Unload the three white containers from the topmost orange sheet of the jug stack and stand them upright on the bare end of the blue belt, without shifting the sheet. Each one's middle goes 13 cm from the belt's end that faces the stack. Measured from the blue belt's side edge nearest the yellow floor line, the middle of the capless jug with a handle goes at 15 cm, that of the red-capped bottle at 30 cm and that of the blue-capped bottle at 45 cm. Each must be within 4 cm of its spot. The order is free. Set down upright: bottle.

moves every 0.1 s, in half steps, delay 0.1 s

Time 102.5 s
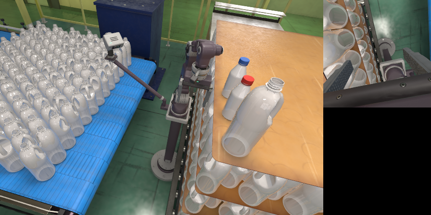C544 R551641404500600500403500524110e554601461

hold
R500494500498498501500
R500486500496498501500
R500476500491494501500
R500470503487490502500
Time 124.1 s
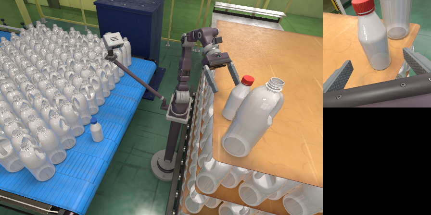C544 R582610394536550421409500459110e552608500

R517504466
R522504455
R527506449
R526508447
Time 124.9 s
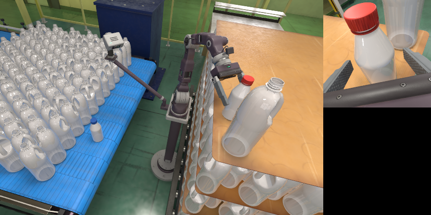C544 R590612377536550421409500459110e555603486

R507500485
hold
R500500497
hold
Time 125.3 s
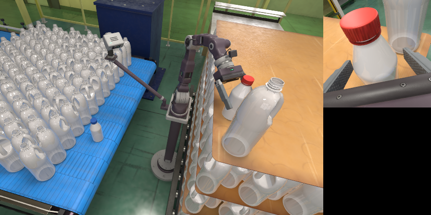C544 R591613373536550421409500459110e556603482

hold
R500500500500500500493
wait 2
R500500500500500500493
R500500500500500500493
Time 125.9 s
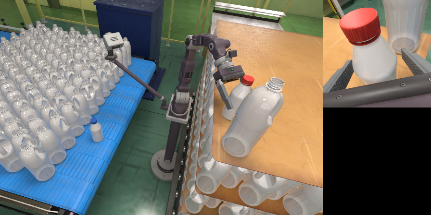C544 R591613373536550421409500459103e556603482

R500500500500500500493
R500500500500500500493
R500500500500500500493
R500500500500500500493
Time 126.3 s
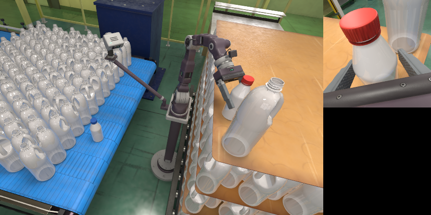C544 R591613373536550421409500459085e556603482

R500500500500500500493
R500500500500500500493
R500500500500500500493
R500500500500500500493
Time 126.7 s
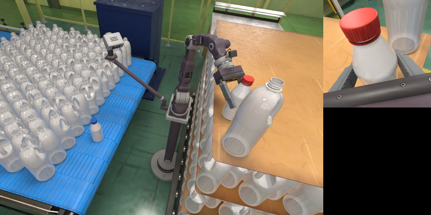C544 R591613373536550421409500459075e556603482

R500500500500500500493
hold
hold
R500500500500500500493
R500500500500500500504
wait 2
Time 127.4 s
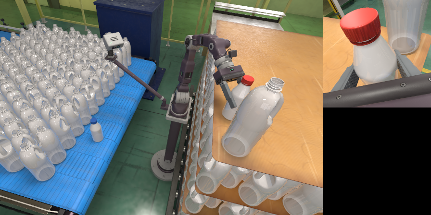C544 R591613373536550421409500459068e556603482

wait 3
R498490501
R494476502500502500500
R484458502500504500500
R470450502500508500500
R436452497500516500500
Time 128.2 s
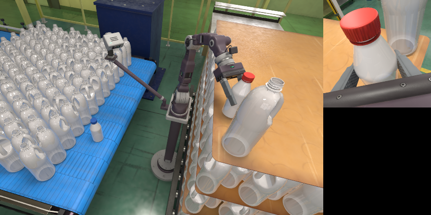C544 R590608374535550421408500460068e556602481

R404462493499526498500
R387480483500532500500
R382494476500536500500
R382506469498536501500
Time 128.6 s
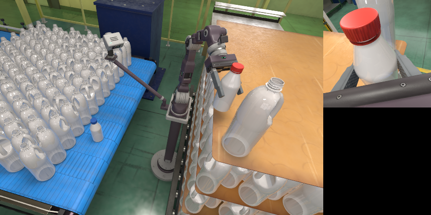C544 R574601373523550417403501474068e556602480

R382514466498536501500
R384518465500536500500
R386520464500534500500
R386524464501532502500
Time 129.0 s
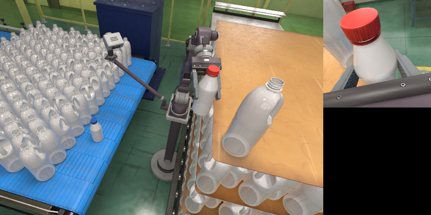C544 R551603367503550413400501497068e556602477

R387530463500532503500
R388534467498530501500
R387538470498528501500
R389538471500526500500
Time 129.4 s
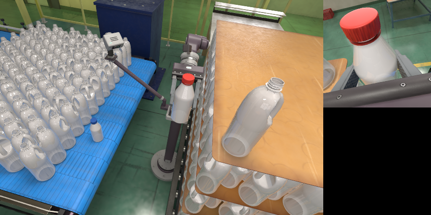C544 R528608360485550415402500518068e555601471

R389538476500526500500
R389544479500526500500
R391550482500524503500
R393554481500522503500
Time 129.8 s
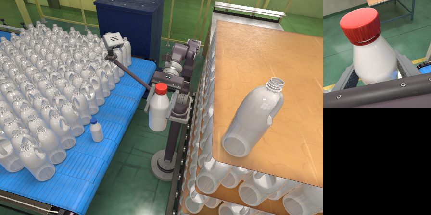C544 R506616355471550419406501534068e553601463

R396556481500522500500
R397558487500522500500
R399560493500522500500
R401564499498522501500
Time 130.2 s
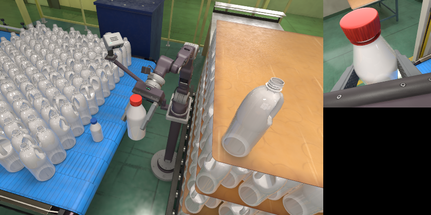C544 R483628352457550425413500550068e546602452

R403566505498520501500
R404572514501520502500
R406574520500520500500
R409574524500522500500
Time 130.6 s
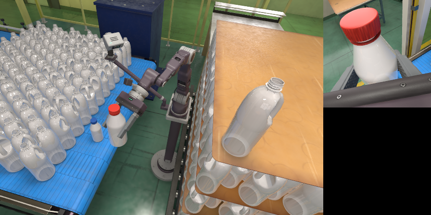C544 R464641354447550431421500561068e541605445

R410576530500522500500
R416576533501520502500
R416576538501520502500
R419576541500522500500
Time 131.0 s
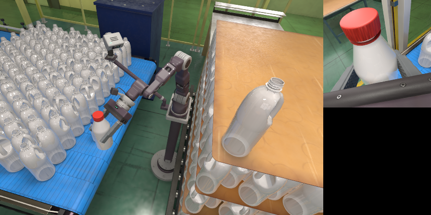C544 R449654359439550438429500570068e537607438

R420576543500522500500
R421578544500522500500
R423580547500524500500
R428584551500524500500
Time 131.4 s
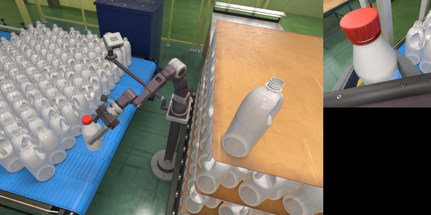C544 R433669367431550447440501580068e530613429

R434586552501524502500
R440588553501526502500
R442590553500526500500
R448590554500526500500
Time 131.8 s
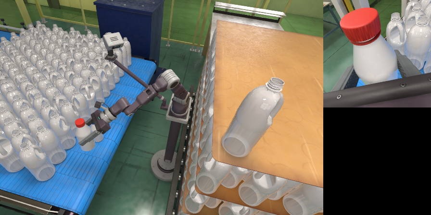C544 R419686378423550459453500588068e523622418

R454592555502526499500
R458598552502528499500
R462602547500526500500
R466604542501524502500
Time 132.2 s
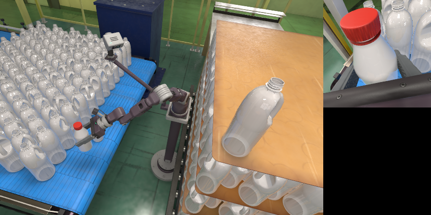C544 R410704388418551474470501595068e516636408

R471606538501522502500
R478600531500518500500
R483594522500514500500e487598468
R490580514e493584476
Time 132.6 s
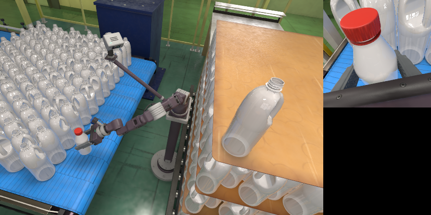C544 R403725396415550486484500599068e511656398

R495566506500506500500e497570482
R497544502
R499530498
R500514500
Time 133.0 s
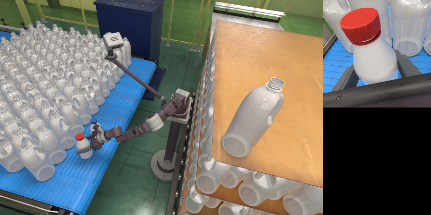C544 R402738398414550490489500599068e510672395

hold
hold
R500500500
hold
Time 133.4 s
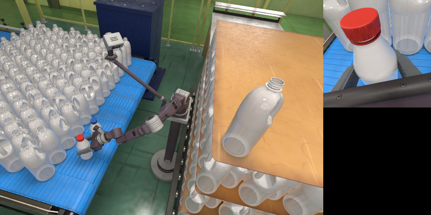C544 R402740398414550490489500599068e510672395

hold
R500502500
R500506500
R500512500
R501516502
R501518502
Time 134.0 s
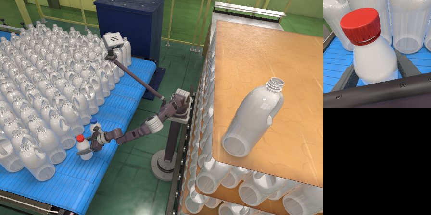C544 R402742398414550490489500599068e509674395

R500516500
R499514498
R500510500
R500508500
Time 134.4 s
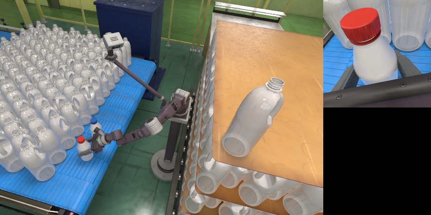C544 R402745398414550490489500599068e509676394

R502504499
hold
hold
R500504500500500500540
R500504500500500500540
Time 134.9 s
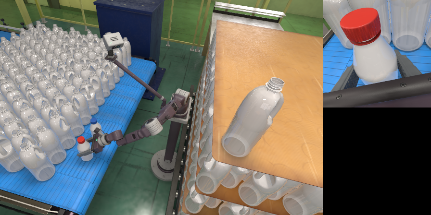C544 R402745398414550490489500599068e509677394

R500504500499500498540
R500504500499500498538
R500500500500500500500
hold
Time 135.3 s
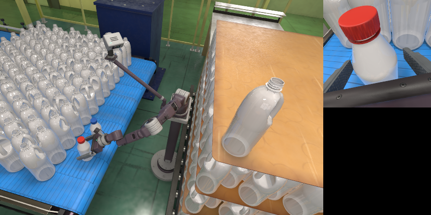C544 R402745398414550490489500599110e509677394

hold
hold
R506490501
R514478502
R524462503
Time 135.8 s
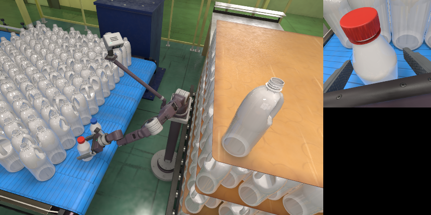C544 R403743398414550490489500599110e510675394

R532448504
R540426501500496500500
R545406495500494500500
R539396489501492502500
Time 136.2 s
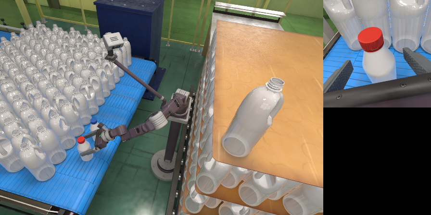C544 R410732398414550488487500599110e514664394

R532392482501490502500
R524392475500486503500
R522392469500484503500
R520392456498480504500
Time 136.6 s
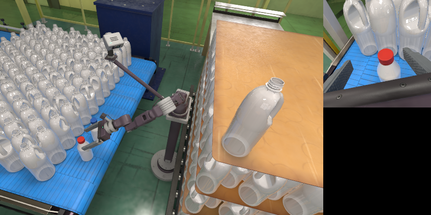C544 R416710394415549482479500598110e522644399

R520396449498478504500
R520398442499476506500
R520402439497476507500
R525404435497474507500
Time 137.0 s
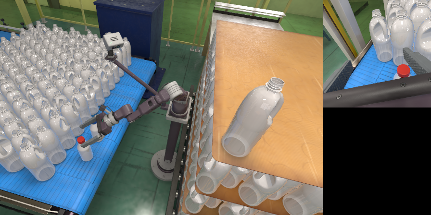C544 R420690384417546469465500594110e528629408

R530404435495474506500
R534404434495474506500
R537406434496474508500
R541406434494476509500
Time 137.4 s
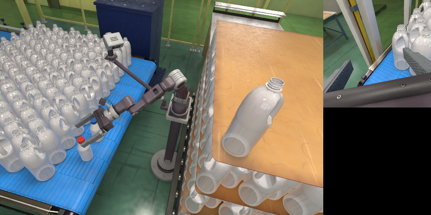C544 R426671370422542454449500586110e532619418

R543408437493478507500
R546408440491478509500
R546410445491478509500
R552412448491480509500
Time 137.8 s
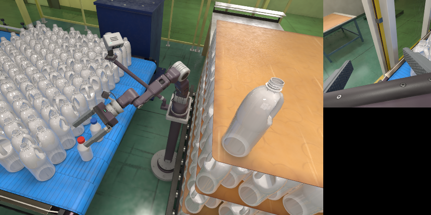C544 R434652358428536441437500577110e535613426

R555410453491482509500
R562406456491482509500
R563406457491482509500
R568410461489482508500
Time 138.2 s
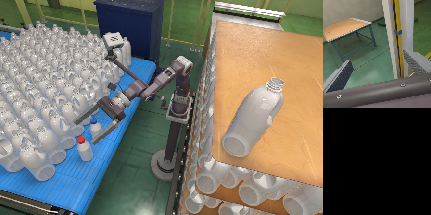C544 R446634348434528430427500569110e539609432

R573414465489482508500
R574412469489482508500
R572412473489482508500
R575410478489484508500
